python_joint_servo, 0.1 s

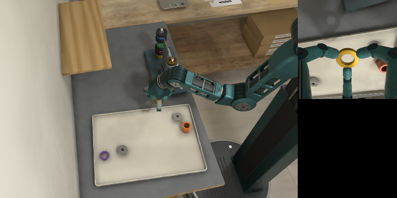R joints 21 10 101 -14 -73 -161, 460 -177 91, 0 -1 -100, -75 66 0, 38, tips 0 -27 136, 24 14 136, -24 14 136. Torso joints 835. Base. Camera 645 484 1124, -12 -55 -83, -98 19 2
arm.servo_j([0.373, 0.178, 1.760, -0.243, -1.279, -2.801])
arm.gripper.move(0.038)
arm.move_thumb(0.000, -0.027, 0.136)
arm.move_index(0.024, 0.014, 0.136)
arm.move_middle(-0.024, 0.014, 0.136)
torso.move(0.835)
base.move(0.000, 0.000, 0.000)

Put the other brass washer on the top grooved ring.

arm.servo_j([0.438, 0.294, 1.749, -0.277, -1.396, -2.781])
arm.gripper.move(0.023)
arm.move_thumb(0.000, -0.021, 0.133)
arm.move_index(0.016, 0.010, 0.132)
arm.move_middle(-0.015, 0.009, 0.132)
